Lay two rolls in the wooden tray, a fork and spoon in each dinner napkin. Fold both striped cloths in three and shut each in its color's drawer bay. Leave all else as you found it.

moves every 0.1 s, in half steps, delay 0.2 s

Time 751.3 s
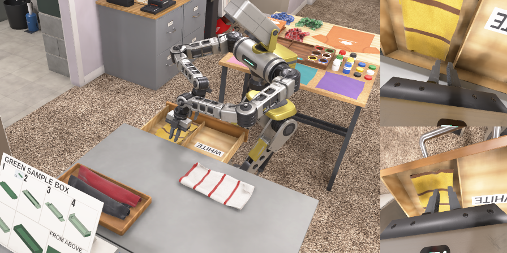C538 R518795654487599508586516452021e497737715 L495795608478597494586516452017e570734577

R467450496498482493500 L511438489500486494500
R456442492499476491503 L515428484501480492503
R446448484497470490500 L512438479503476493500e503464493
R444460479499466491500 L511458476504472495503
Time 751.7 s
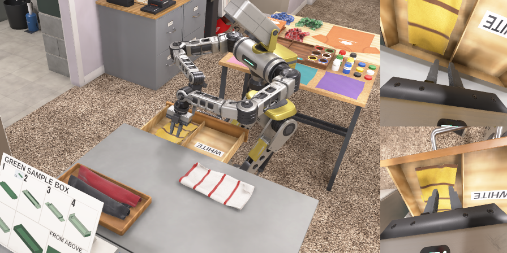C538 R511785652491599506592511463028e496731719 L497783605483598492591512461026e570728576

R442468473500466494500 L508474473506470496500
R441470469499466497504 L502480471506468496503
R442476467499466497500 L498480467505466498500
R441480465499466497500 L496484464505466498500
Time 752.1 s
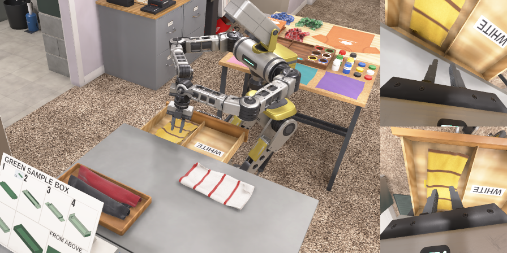C538 R499777647495600503599505488032e496726717 L499775599488599492598510483032e571724575

R441482463498466499500 L493488461505466498500
R443484459497466501503 L492490460505466498503
R445486458497468501500 L489492462505466498500
R448490457497468501500 L487494461507466498500
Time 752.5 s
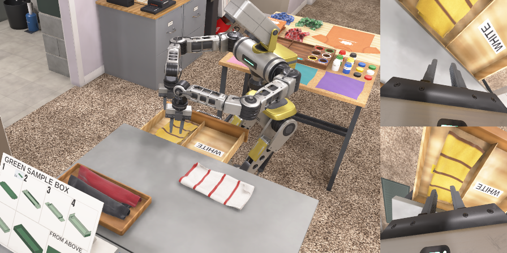C538 R486773639496600501599504514035e497723710 L498772591492599494599509510035e571723575

R449494455497468501500 L485494460507466498500
R451496454499470502500 L483496459505468498500
R461498462499476502500 L485500466503474499500
R472500472499484502500 L490500477503482499500
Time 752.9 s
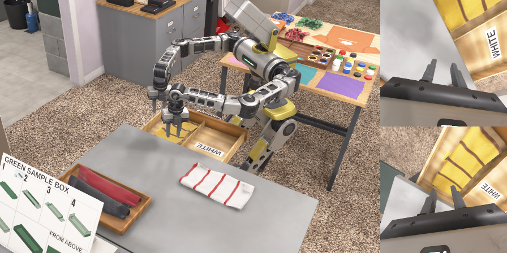C538 R474772629496600499593504536035e500721697 L494771582495600497593506535035e569723577

R486500486499492502500 L494498489502490501500
R496500494
L500500500
hold
